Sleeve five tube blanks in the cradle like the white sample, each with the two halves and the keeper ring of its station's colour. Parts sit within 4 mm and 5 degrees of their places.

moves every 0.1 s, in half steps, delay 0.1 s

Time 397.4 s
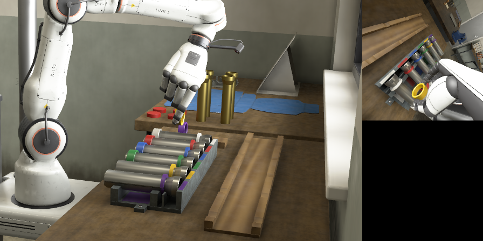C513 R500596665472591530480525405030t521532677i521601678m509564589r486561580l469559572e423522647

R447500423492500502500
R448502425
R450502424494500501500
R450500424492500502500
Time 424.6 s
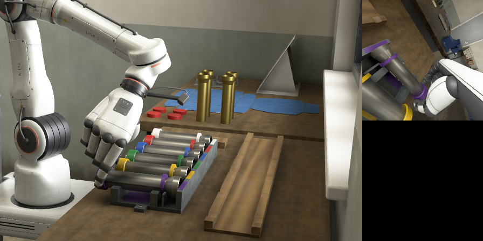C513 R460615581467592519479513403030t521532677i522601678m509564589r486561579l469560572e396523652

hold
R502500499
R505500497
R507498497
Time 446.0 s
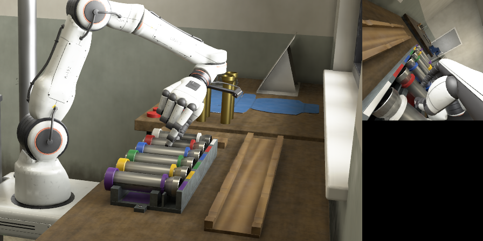C513 R499614656459590485479475406020t521538676i521594678m509564589r486560580l469559572e441527657

hold
hold
R498500496t502513497i502485496r500501500
R497498497t502516496i503482495
R497496497t502517496i503481495r500501499
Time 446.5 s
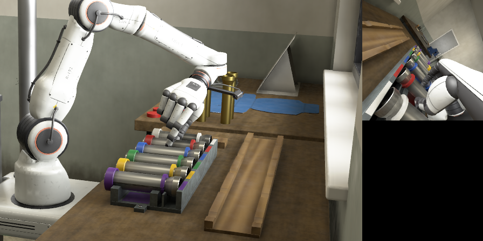C513 R499614656459590483479473406019t521538676i521594678m509564589r486560580l469559572e441527658

R498498496i503482495
R498498496498500501500t502518496
R499498498495500503500
R500500500492500502500
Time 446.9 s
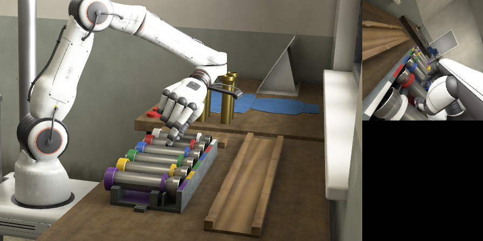C513 R499613656459589482479471406019t521538676i522593678m509564589r486561580l469559572e442527658

R501502502490500502500
R500500500492500502500
R500500500
hold
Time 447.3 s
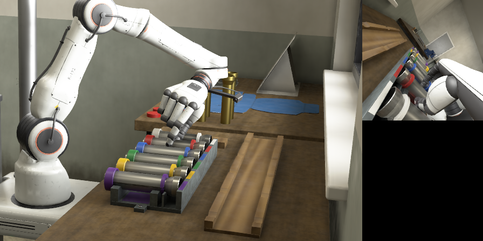C513 R499614656458588477480466408019t521538676i522593678m509564589r486561580l469559572e444529660

hold
R498498496503500501500t502515496i502485496
R497496495508500498500t501514497i501486497
R497496493512500497500t501513497i501488497
R497496493512500497500t501512497
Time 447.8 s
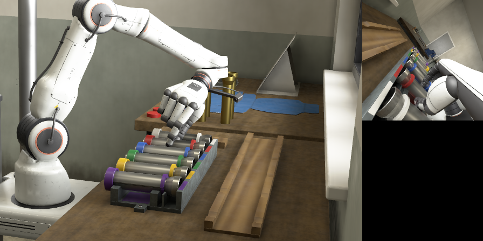C513 R499613656458589481479470407019t521538677i521593678m509564589r486561580l469559572e442528658

R497496495512500497500i502490497
R497496493514500496500t501512498
R497496493514500496500
R497496495512500497500i501491498
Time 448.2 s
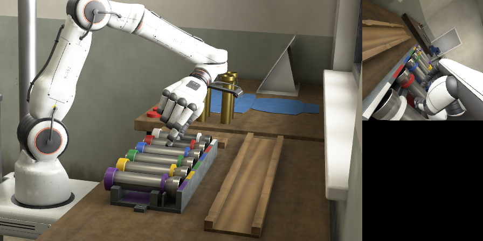C513 R498613655460591489479480404020t522537677i522592677m509564589r486561580l469559572e438526655

R498496496510500498500
R498498496t500511497
Rt500511497
hold
